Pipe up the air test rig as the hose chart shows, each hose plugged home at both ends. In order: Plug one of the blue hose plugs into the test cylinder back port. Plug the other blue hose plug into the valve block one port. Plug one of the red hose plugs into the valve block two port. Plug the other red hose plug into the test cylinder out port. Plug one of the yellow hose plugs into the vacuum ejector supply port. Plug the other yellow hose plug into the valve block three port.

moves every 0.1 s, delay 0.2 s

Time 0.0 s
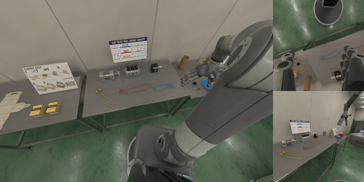C556 R608628354500600500402500519152t500408676i530590678m500590678r470590678e555524278

hold
B502500504
B507500515
B513500530
R499501502 B520501543
R498500502 B525501554
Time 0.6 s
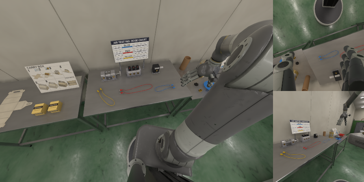C556 R608628354500600500402500519152t500408676i530590678m500590678r470590678e555524279

B529502562
B531502568
B532502570
B532502569
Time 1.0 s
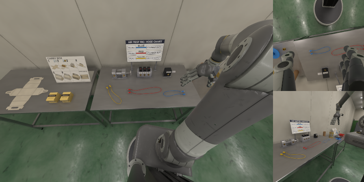C556 R608628354500600500402500519152t500408676i530590678m500590678r470590678e554524278

B530502565
B527502558
B522501547
B516501535
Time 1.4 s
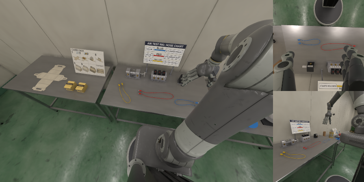C556 R608628354500600500402500519152t500408676i530590678m500590678r470590678e555524278

R501500498 B510501522
hold
R501500499
hold
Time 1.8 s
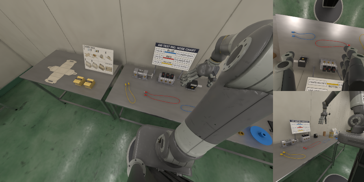C556 R608628354500600500402500519152t500408676i530590678m500590678r470590678e555524278

hold
R500500500
hold
hold
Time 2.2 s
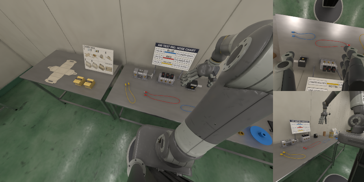C556 R608628354500600500402500519152t500408676i530590678m500590678r470590678e555524278

hold
B500500500
Ri500503499r500503499
Ri500513494r500513494
Ri500520490r500520490
Ri500528483r500528483
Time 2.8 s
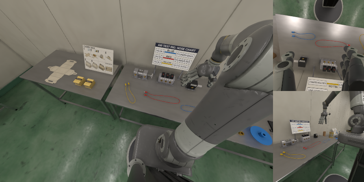C556 R608628354500600500402500519152t500408676i530592678m500590678r470592678e555524278

Ri500522485r500522485
Ri500512490r500512490
Ri500506494r500506494
Ri500504496r500504496
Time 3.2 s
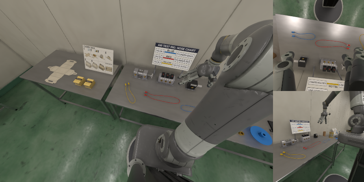C556 R608628354500600500402500519152t500407676i530620661m500590678r470620661e555524278

Rt500501500i500505495m500499500r500505495
R501501500t500509500m500491500
R503504499t500512500m500488500
R507509498t500511500m500489500
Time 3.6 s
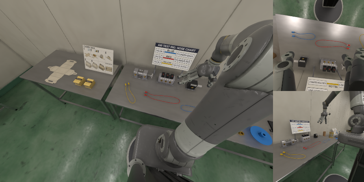C556 R609628354500600500402500519152t500410676i530620661m500587679r470620661e555524279

R511513497500501500500t500509499m500490499
R516518497500504500500t500508499m500489499
R519523496500507500500t500507500m500489500
R521525495500509500500t500506500m500488500
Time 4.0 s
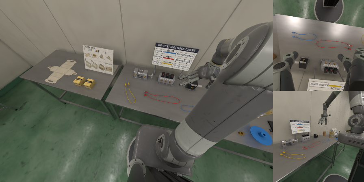C556 R613634353500600500402500522126t500423676i530619662m500572678r470619662e557525282

R521526495501512500500t500507500m500487500
R520525496501514499500t500508500m500488500
R520524495500515499500t500508500m500488500
R520524495500516500500t500509500m500488498
